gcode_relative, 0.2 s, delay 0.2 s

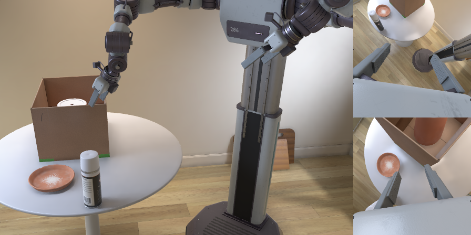R 529 -442 308, 3 -52 -85, -99 -12 5, 59. L 407 162 561, -7 -69 -72, -98 16 -6, 104. Camera 1520 605 905, -75 -50 -42, -56 83 3

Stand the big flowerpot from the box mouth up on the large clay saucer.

T1 G91 G1 X-21.7 Y-15.2 Z-0.3 A-1.0 B-0.1 C-8.0 S57.0
